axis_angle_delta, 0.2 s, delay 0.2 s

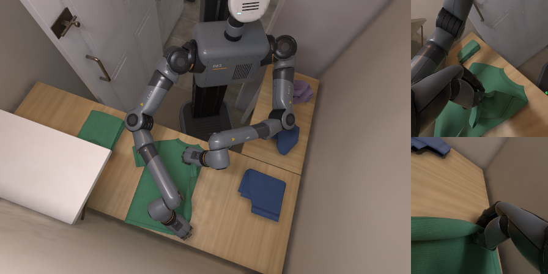R 700 -292 816, 2 1 -100, 80 59 3, 13, tips 18 36 121, 25 63 123, 6 67 123, -14 65 121. L 428 -208 917, 0 0 -100, 49 87 0, 0, tips 17 -47 119, 25 -59 124, 6 -58 124, -13 -52 121. Base. Camera 660 -272 1887, -31 13 -94, 18 98 8

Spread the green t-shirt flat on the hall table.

right position: -0.3 -0.3 -0.1; rotation: 0.02 0.98 -0.18 0.1; gripper: 1.6; thumb: 0.0 0.0 0.1; index: 0.0 0.1 0.0; middle: 0.0 0.1 0.1; ring: 0.0 -0.3 0.0
left position: 0.0 0.0 0.0; gripper: 0.0; thumb: 0.4 -2.0 -1.1; index: -0.2 1.9 -0.8; middle: 0.0 0.9 -0.4; ring: 0.0 0.0 0.0
base: 0.0 0.0 0.0
